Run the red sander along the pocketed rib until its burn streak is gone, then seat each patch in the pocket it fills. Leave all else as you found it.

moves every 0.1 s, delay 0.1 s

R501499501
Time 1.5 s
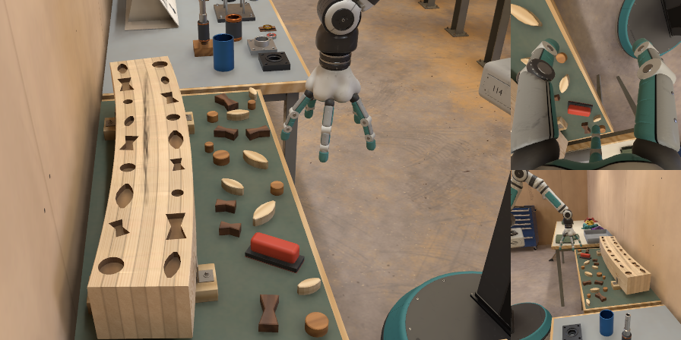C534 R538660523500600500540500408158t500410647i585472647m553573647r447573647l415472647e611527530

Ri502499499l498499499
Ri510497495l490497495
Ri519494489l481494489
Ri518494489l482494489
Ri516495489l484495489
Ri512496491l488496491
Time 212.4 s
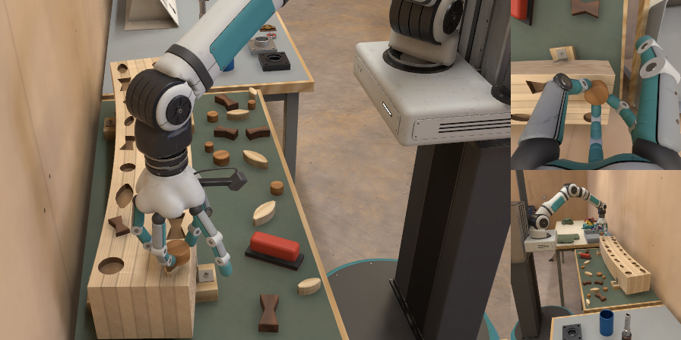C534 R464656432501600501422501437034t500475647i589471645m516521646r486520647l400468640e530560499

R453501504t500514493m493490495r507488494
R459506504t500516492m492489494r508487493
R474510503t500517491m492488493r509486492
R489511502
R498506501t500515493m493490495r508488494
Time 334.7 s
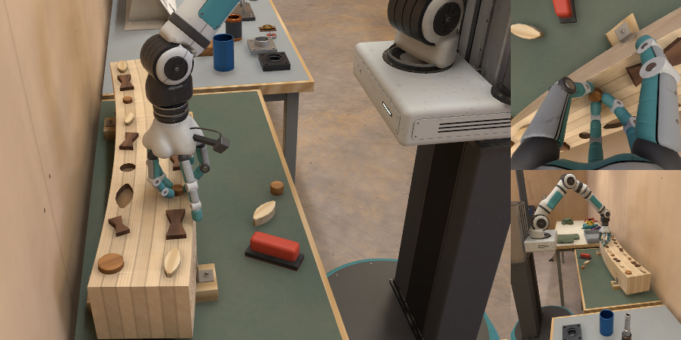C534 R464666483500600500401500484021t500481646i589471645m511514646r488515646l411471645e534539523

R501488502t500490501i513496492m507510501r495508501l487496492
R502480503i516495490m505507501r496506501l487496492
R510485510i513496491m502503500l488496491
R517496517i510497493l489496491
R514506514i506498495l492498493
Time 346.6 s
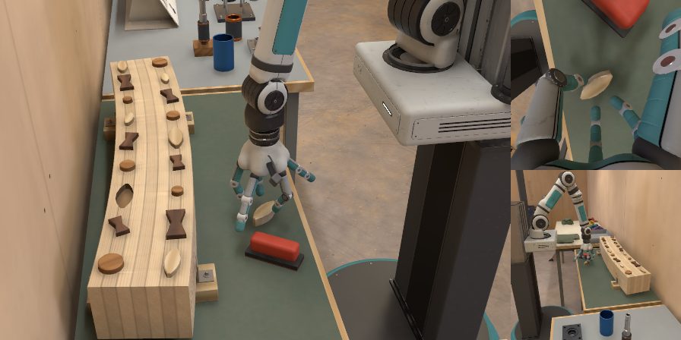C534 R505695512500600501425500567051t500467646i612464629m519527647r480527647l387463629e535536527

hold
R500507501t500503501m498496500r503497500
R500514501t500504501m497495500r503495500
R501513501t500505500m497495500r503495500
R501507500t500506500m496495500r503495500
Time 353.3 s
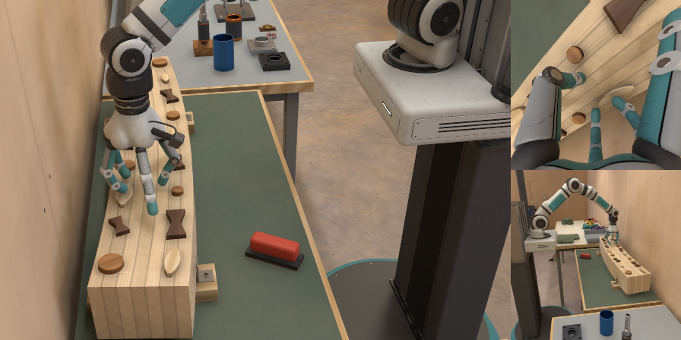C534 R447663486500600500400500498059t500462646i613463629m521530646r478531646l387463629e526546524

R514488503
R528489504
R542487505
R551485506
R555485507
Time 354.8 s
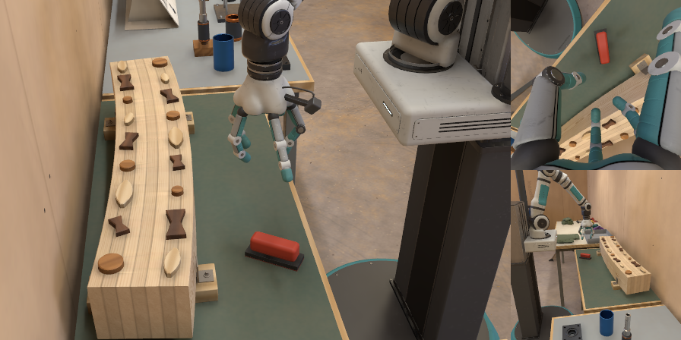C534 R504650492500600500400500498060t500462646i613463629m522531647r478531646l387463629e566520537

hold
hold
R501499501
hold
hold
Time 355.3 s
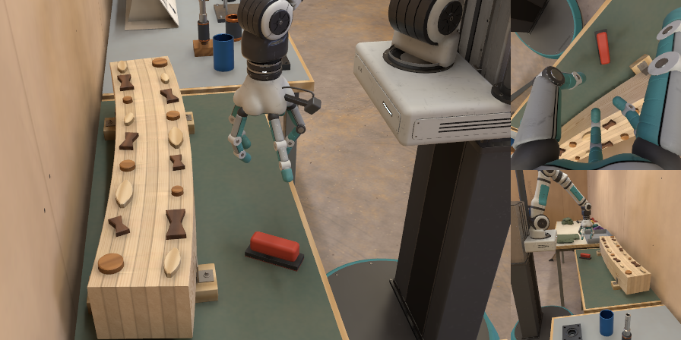C534 R504650491500600500400500498060t500462646i613463629m522531647r478531646l387463629e565520537

hold
hold
hold
hold
hold
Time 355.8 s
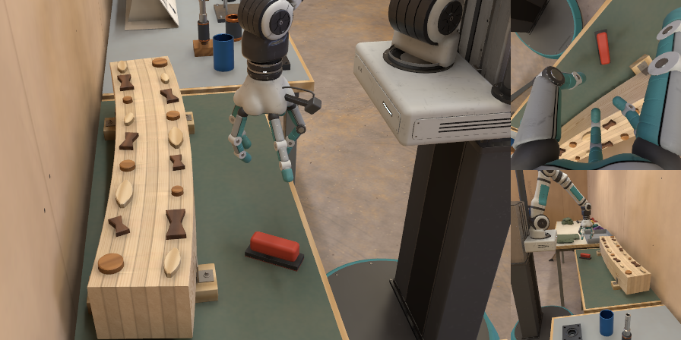C534 R504650491500600500400500498060t500462646i613463629m522531647r478531646l387463629e566520537

done
